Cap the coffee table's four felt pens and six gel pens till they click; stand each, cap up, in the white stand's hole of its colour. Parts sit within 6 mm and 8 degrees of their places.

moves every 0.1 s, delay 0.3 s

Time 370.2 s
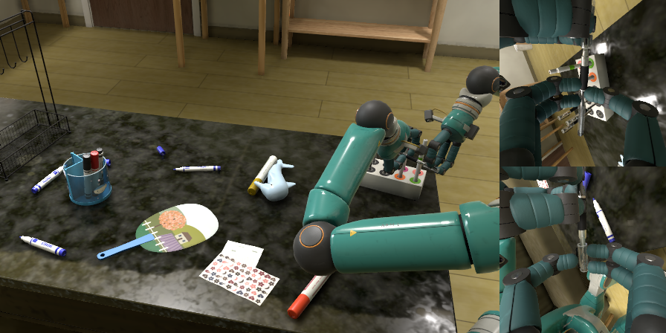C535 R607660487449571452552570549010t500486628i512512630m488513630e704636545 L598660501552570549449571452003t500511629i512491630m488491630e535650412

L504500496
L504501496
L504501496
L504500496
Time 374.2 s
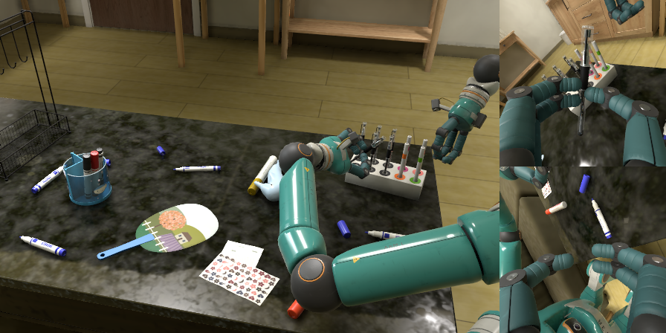C535 R611655491449571452552570549021t500481629i512519630m488519630e709632545 L573658509576524560547544423003t500511629i512491630m488491630e533650399

L509512546490498478500e520505549
L510517531493499487500e517506534
L509519517497500494500e511505520
L506516507e506504510
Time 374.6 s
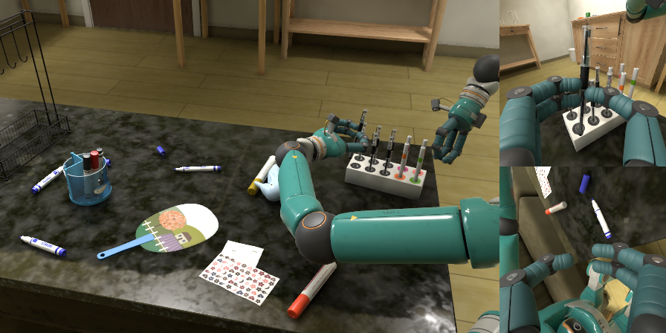C535 R611655491449571452552570549021t500481629i512519630m488519630e709632545 L575661532579503561561506421003t500511629i512491630m488491630e539650423

L503510503500499500500e504503504
hold
L501502500
hold
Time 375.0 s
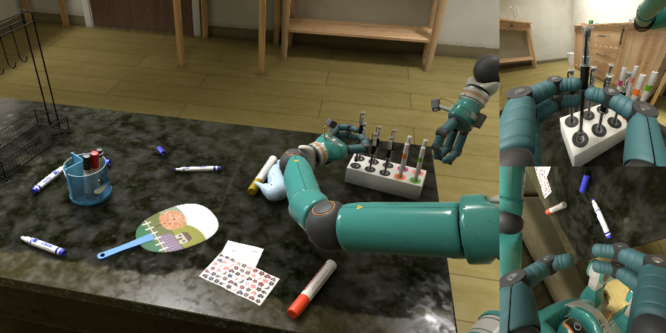C535 R611655491449571452552570549021t500481629i512519630m488519630e709632545 L578667537579501561561500421003t500511629i512491630m488491630e543652429

hold
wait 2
L500499500
hold
L500499500
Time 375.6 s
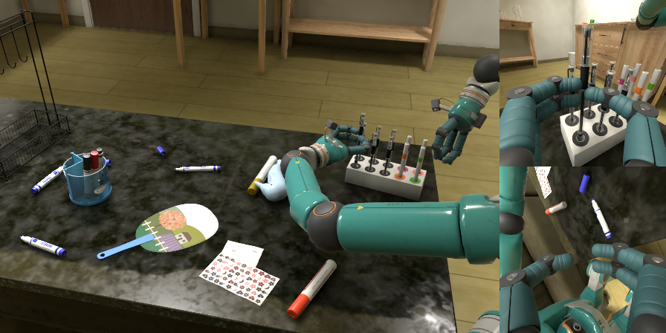C535 R611655491449571452552570549021t500481629i512519630m488519630e709632545 L578668537579501562562500421003t500511629i512491630m488491630e543652429

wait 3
L499501500
L499503500
L500505500
L500506500
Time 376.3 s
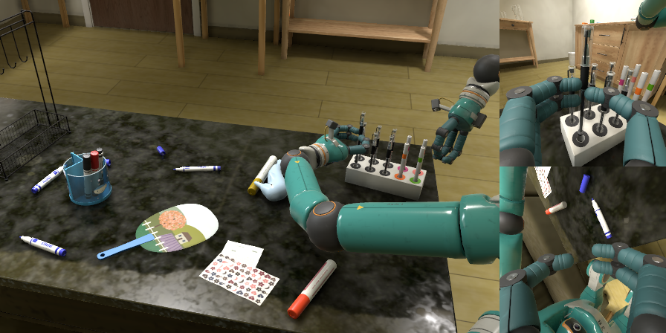C535 R611655491449571452552570549021t500481629i512519630m488519630e709632545 L578667537579501562562500421003t500511629i512491630m488491630e543652429

L500506500
L500506500
L500506500
L500506500
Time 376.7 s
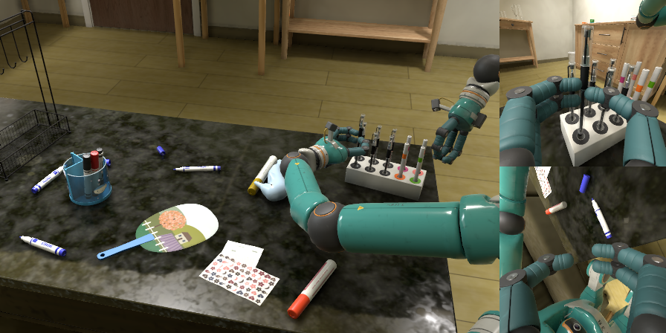C535 R611655491449571452552570549021t500481629i512519630m488519630e709632545 L578669537579501562562500421003t500511629i512491630m488491630e544653429

L500507500
L500506500
L500506500
L500506500
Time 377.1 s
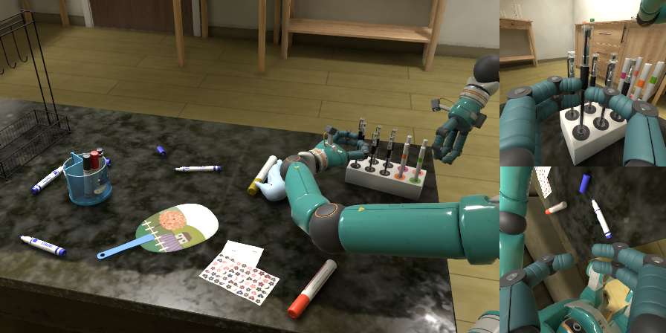C535 R611655491449571452552570549021t500481629i512519630m488519630e709632545 L578672537579501562562500421003t500511629i512491630m488491630e545654429

L500506500
L499505500
L499505499
L500506499
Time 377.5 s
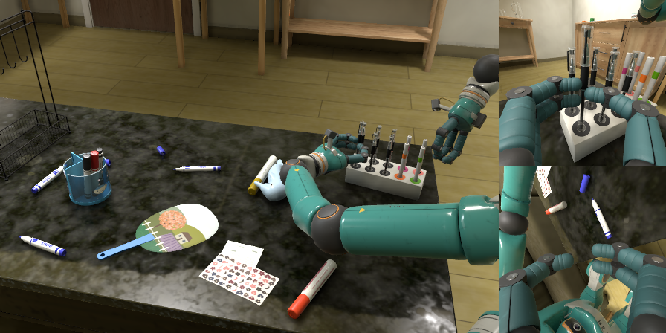C535 R611655491449571452552570549021t500481629i512519630m488519630e709632545 L578675537579501562562500421003t500511629i512491630m488491630e545655430

L500506500
L499506500
L500505500
L500505500
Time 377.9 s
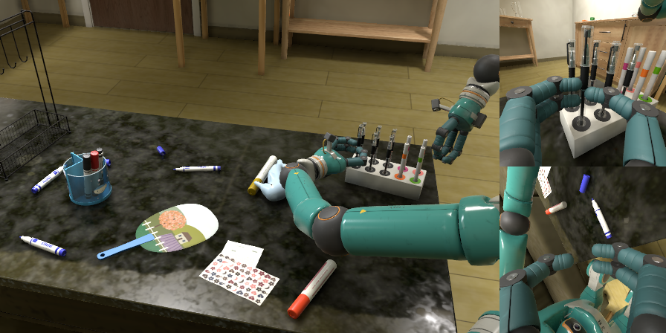C535 R611655491449571452552570549021t500481629i512519630m488519630e709632545 L578677537579501562562500421003t500511629i512491630m488491630e546656430

hold
hold
hold
Lt500492494i500507496m500507496
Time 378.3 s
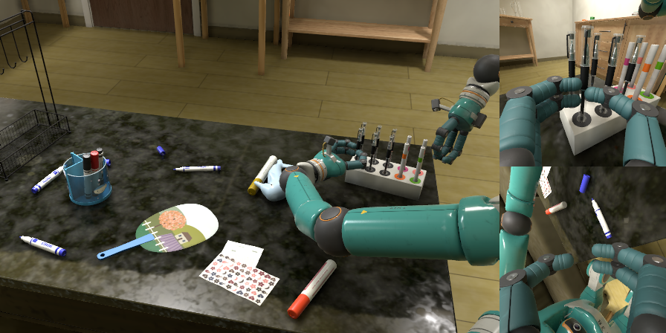C535 R611655491449571452552570549021t500481629i512519630m488519630e709632545 L578679537579501562562500421003t500511629i512491630m488491630e547657431

Lt500499500i500501500m500501500
Lt500501500i500499500m500499500
L500501500t500503500i500497500m500497500
Lt500504500i500496500m500496500
Lt500507500i500493500m500493500
